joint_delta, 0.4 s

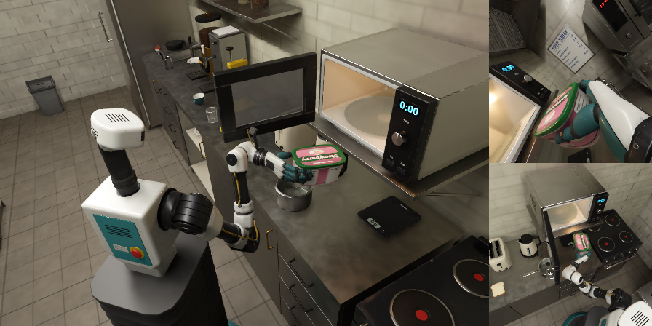R joints 25 13 135 86 105 -75, 345 -450 431, 39 -92 -5, -92 -39 2, 96, tips 14 -4 125, 20 112 118, 3 110 124, -14 108 121, -29 105 102. Torso joints 462. Camera -570 -602 1145, 74 30 -61, 31 -95 -10

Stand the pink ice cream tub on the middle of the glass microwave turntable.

R669546478507493355489t501539500i500492503m503480502r501491502l499500500
